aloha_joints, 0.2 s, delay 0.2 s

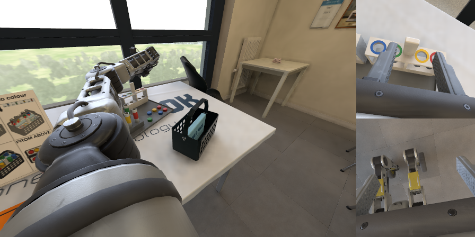R joints 107 49 -70 112 -65 115 -109, 351 -198 1047, 0 0 -100, 0 -100 0, 110. L joints 98 86 -87 54 -146 87 77, 258 839 974, -30 73 -62, 93 38 0, 52. Torso joints 303. Base. Head 58 36. Camera 86 74 1191, 43 69 -59, 85 -53 0
[1.702, 1.503, -1.525, 0.943, -2.555, 1.523, 1.344, 0.47, 1.872, 0.854, -1.221, 1.950, -1.137, 2.013, -1.911, 1.00, 0.303, 0.000, 0.000, 0.000, 1.012, 0.627]

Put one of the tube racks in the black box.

[1.635, 1.505, -1.555, 0.887, -2.503, 1.429, 1.376, 0.43, 1.872, 0.854, -1.221, 1.950, -1.137, 2.013, -1.911, 1.00, 0.303, 0.000, 0.000, 0.000, 1.010, 0.627]
